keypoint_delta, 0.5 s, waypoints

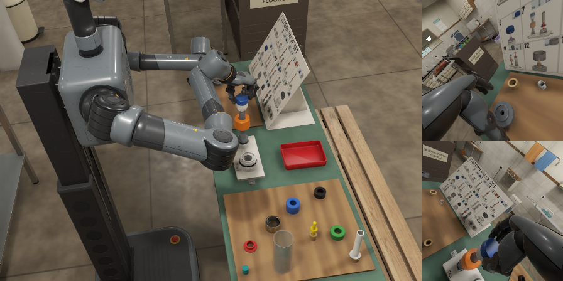R 22 1069 1276, -1 100 -1, 87 1 48, 40, tips 17 18 123, 26 75 125, 6 75 125, -13 42 57. L -68 1252 1673, 0 100 0, -39 0 -92, 96, tips 17 13 122, 29 -106 123, 6 -107 124, -13 -41 67. Base. Camera 1310, -5 70 71, 100 8 0

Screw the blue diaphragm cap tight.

R501500498547501458454500544t500494500i500506500m500506500r500498509 L499500500t500500500i500500500m500500500r500500500 B500500500
